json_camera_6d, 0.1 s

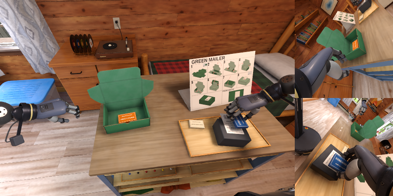R 419 95 616, -4 70 71, -100 -1 -4, 47, tips 15 11 124, 21 73 125, 4 73 125, -12 73 121, -28 90 109. L -333 86 582, 9 42 90, -84 52 -16, 30, tips 15 -24 124, 24 -69 125, 7 -69 125, -10 -40 66, -22 -39 59. Base. Head -12 46. Camera 632, 0 -69 -72
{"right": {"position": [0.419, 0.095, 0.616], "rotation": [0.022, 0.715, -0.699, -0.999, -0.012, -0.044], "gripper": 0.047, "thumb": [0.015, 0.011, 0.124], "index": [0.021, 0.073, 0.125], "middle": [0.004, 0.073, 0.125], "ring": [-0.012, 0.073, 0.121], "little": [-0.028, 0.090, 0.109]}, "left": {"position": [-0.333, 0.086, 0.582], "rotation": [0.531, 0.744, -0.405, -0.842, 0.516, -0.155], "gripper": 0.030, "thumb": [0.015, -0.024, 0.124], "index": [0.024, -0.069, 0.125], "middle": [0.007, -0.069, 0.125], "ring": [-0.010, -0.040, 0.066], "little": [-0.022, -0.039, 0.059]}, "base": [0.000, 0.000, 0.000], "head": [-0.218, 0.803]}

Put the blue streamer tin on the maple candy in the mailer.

{"right": {"position": [0.365, 0.089, 0.621], "rotation": [0.040, 0.721, -0.692, -0.998, 0.001, -0.056], "gripper": 0.032, "thumb": [0.015, 0.030, 0.122], "index": [0.021, 0.064, 0.123], "middle": [0.004, 0.068, 0.124], "ring": [-0.012, 0.071, 0.121], "little": [-0.028, 0.090, 0.109]}, "left": {"position": [-0.333, 0.086, 0.582], "rotation": [0.531, 0.744, -0.405, -0.842, 0.517, -0.155], "gripper": 0.029, "thumb": [0.015, -0.024, 0.124], "index": [0.024, -0.069, 0.125], "middle": [0.007, -0.069, 0.125], "ring": [-0.010, -0.040, 0.066], "little": [-0.021, -0.039, 0.059]}, "base": [0.000, 0.000, 0.000], "head": [-0.219, 0.803]}
